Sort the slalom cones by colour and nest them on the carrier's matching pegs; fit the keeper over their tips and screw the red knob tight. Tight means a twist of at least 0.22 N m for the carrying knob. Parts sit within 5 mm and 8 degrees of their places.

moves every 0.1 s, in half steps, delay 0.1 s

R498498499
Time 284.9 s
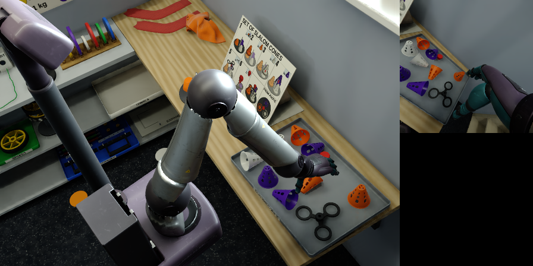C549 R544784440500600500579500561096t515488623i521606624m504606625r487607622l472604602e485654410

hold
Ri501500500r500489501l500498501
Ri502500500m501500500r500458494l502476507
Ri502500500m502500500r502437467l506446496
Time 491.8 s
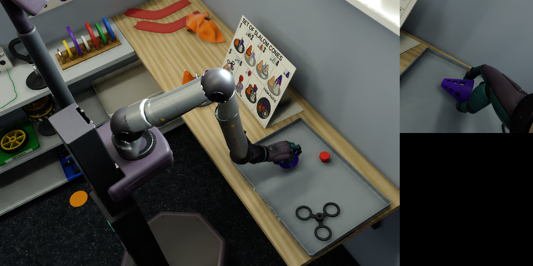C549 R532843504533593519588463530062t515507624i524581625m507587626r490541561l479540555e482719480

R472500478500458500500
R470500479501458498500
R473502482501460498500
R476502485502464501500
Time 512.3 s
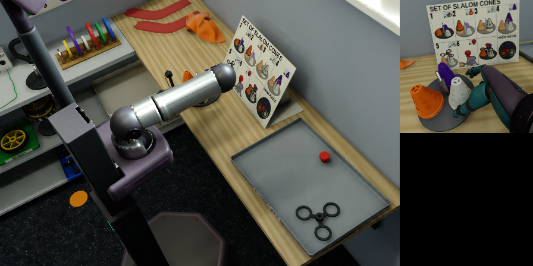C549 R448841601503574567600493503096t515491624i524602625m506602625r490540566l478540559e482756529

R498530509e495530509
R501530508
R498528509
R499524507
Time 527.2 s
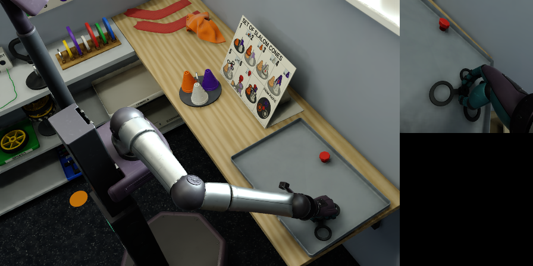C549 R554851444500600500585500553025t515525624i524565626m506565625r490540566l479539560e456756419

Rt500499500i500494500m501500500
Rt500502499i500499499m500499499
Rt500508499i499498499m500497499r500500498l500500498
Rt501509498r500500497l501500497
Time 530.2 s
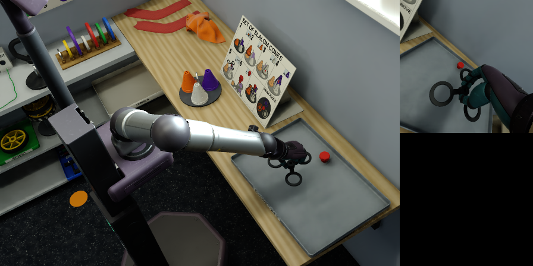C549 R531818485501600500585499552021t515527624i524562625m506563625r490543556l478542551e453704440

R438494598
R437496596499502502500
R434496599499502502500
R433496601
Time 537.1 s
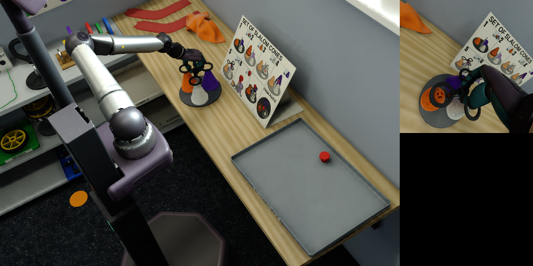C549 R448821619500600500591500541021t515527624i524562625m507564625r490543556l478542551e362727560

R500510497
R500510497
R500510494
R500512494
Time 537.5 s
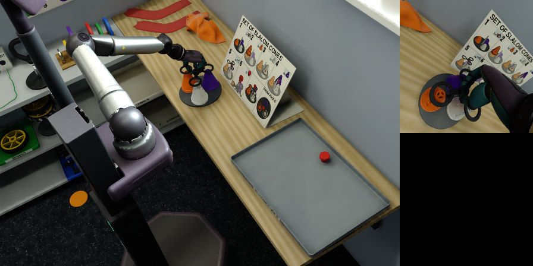C549 R448824619500600500591500541021t515527624i524562625m506563625r490543556l478542551e362728560

R498512496
R500512497
R500512497
R500512497
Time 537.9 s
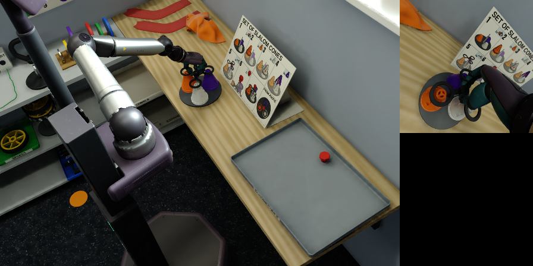C549 R448826619500600500591500541021t515527624i524562625m506563625r490543556l478542551e362729561

R500512497
R498512499
R498512499
R497510497
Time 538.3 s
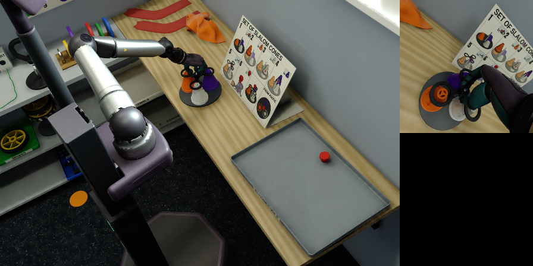C549 R448828619500600500591500541021t515527624i524562625m506563625r490543556l478542551e362731562

R498508496
hold
hold
hold
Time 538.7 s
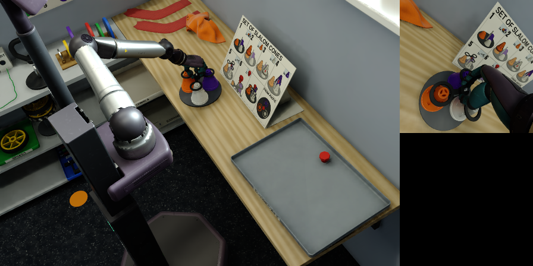C549 R448830619500600500591500541021t515527624i524563625m506564625r490543556l478542551e363731562

hold
R500500497
hold
R500502497500498500500
hold
R500502497
R498502499500498500500
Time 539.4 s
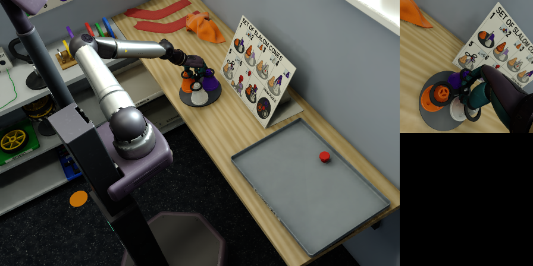C549 R448830619500600500591500542021t515527624i524562625m506563625r490543556l478542551e363731562

hold
R500498497
hold
hold
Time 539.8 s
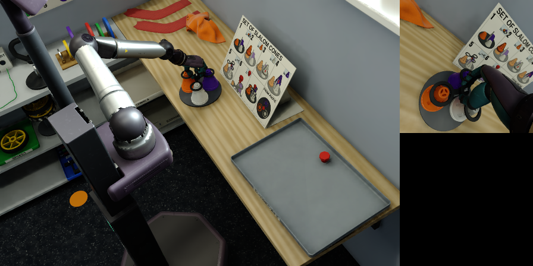C549 R448830619500600500591500542021t515527624i524562625m506563625r490543556l478542551e363731562

hold
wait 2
Rt500506499i499497499m500496499
Rt500501500i500499500m500499500
Rt500498500i500502500m500502500
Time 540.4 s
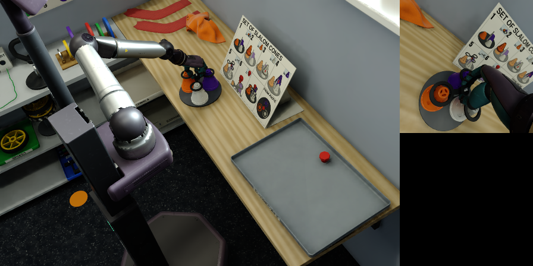C549 R448830619500600500591500542022t515526624i524563625m506564625r490543556l478542551e363730562

Rt500496500i500504500m500504500
Rt500494500i500510500m500509500r500499502l500499501
Rt500494500i500510500m500508500r500500504l500500503
Rt500498500i500506500m500505500r500498506l500499503
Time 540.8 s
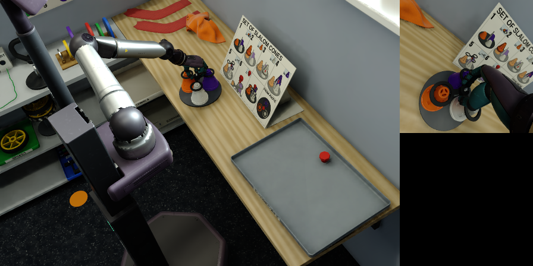C549 R448830619500600500591500542036t515520624i524571625m506572625r490542558l478541552e363731562

Rr500499503l501497504
Rr500500502l501498505
Rr500500502l500500503
Rl500501503
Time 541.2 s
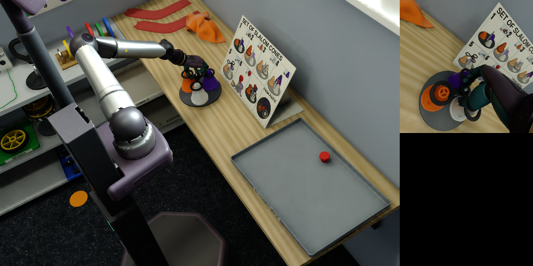C549 R448830619500600500591500542038t515520624i524573625m506573625r490542562l478539558e363730562

Rr500500502
Rr500500502
Rl501499501
R500496497r500499501
R500492497r500499501
R500486497
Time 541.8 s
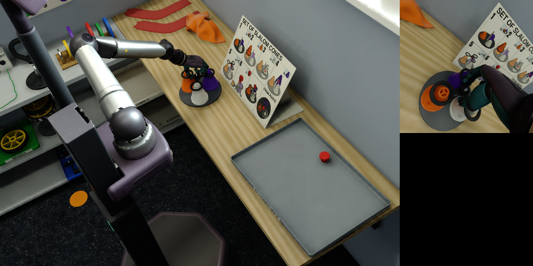C549 R448830619500600500591500542038t515520624i524573625m506573625r490541565l479539560e363730562

R500478497
R502470494
R505464491
R512460484
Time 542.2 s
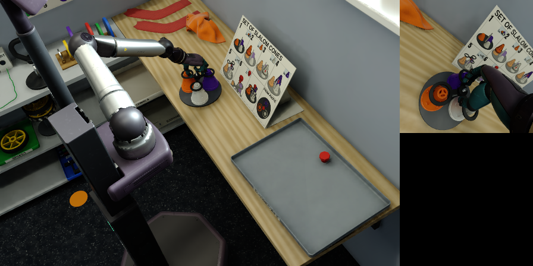C549 R448826619500600500591500542038t515520624i524573625m506573625r490540566l479539560e363728561

R520456475
R530458460
R542460443500502500500
R554466430
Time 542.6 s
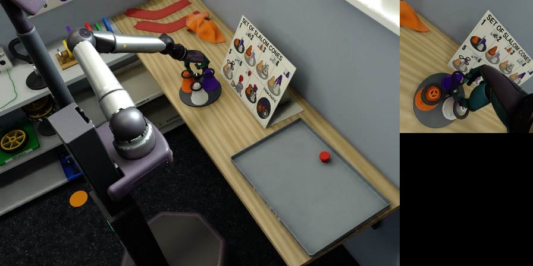C549 R452819614500600500591500542038t515520624i524573625m506573625r490540566l479539560e366719558

R565474416500502500500
R575482409500502500500t500489500i500511500m500511500
R579490401500504500500
R581494398
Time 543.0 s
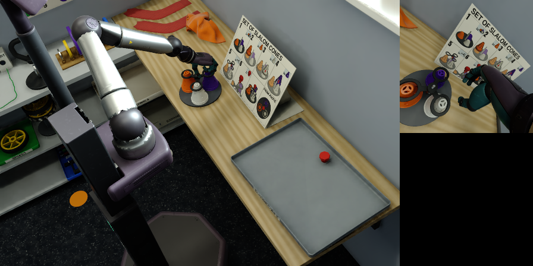C549 R463815600500600500591500541048t515515624i524579625m506579625r490540566l479539560e382704555

R581498398
R581500401500502500500
R578504406500504500500
R578506409
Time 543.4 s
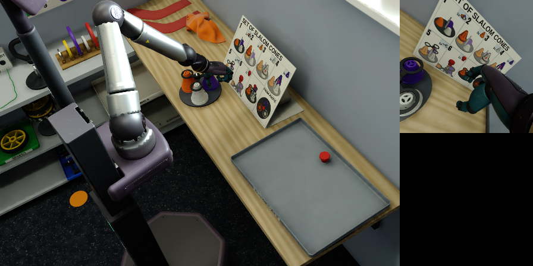C549 R477815583500600500592500539059t515510624i524584625m506584625r490540566l479539560e409691546

R581508408
R585506407503502500500
R587506406503504500500
R586506405
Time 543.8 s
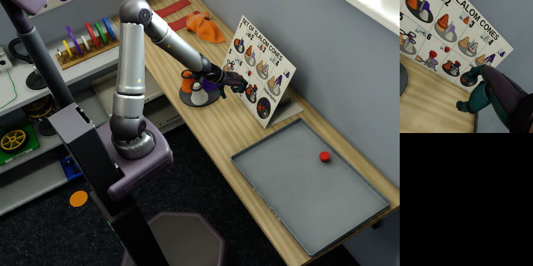C549 R491817568500600500592500538060t515509624i524584625m506584625r490540566l479539560e432687532

R583508405500504500500
R582508407
R583510408
R588512409500502500500t500489500i500511500m500511500
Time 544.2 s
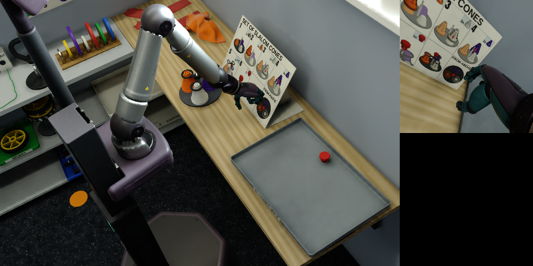C549 R506818552500600500593500536060t515509624i524584625m506584625r490540566l479539560e448688519

R591514412500504500500t500480500i500522499m500522500
R594514417t500481499m500520500
R596516422t500488499
R599518424501502498500
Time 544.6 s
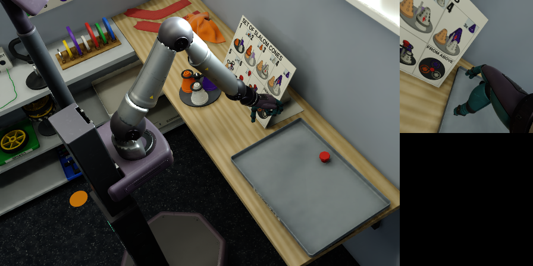C549 R522821537500600500594500535096t515490624i524605624m506605626r490540566l479539560e460692505

R600518428501504498500
R599520430
R598522434
R594524436500502500500
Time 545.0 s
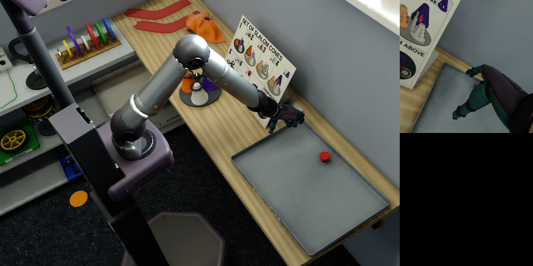C549 R539824524500600500594500533096t515488623i524606624m506606625r490540566l479539560e470700492

R591526442
R586526448
R579528452
R570530460
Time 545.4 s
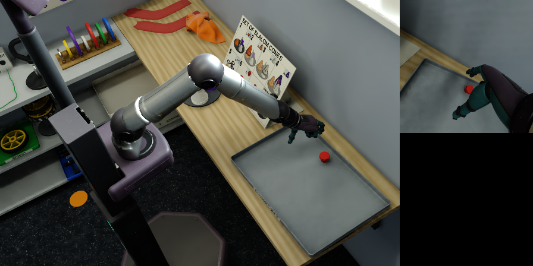C549 R555829514499600500594501533096t515488623i524606624m506606625r490540566l479539560e477711483

R562532466501502498500
R549528474
R540524479
R529518485
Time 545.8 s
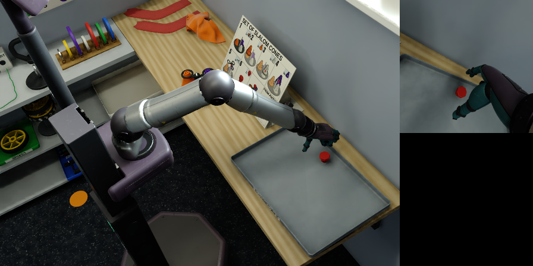C549 R566835508499600501595500532096t515488623i524606624m506606625r490540566l479539560e482720478

R519512490
R510506495
hold
hold
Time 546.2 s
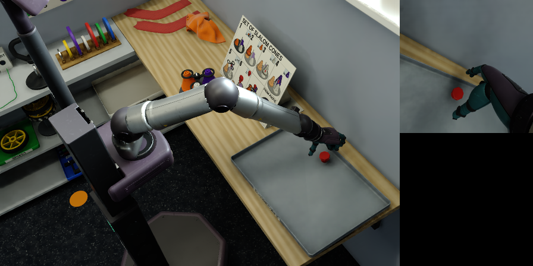C549 R570837507500600501595500532096t515488623i524606624m506606625r490540566l479539560e483723477

hold
hold
hold
R496498502
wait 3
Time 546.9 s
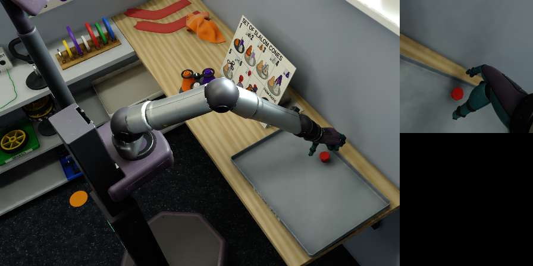C549 R569837507500600501595500532096t515488623i524606624m506606625r490540566l479539560e483723478

hold
Ri499500500m499493500
Ri496500500m498473495
Ri493500500m499444472
Ri493500500m500448455
Rm503470460
